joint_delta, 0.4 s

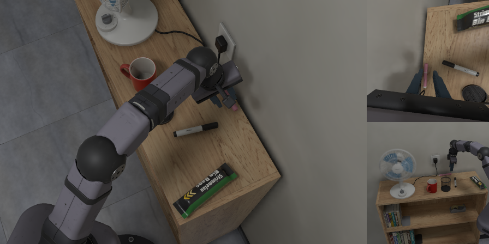R joints 20 34 70 -9 60 -59, 585 -234 1176, 22 -22 -95, -63 71 -31, 34. Torso joints 930. Camera 80 -293 2202, 36 13 -92, 33 -94 0

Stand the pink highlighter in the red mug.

R504524515494436453500
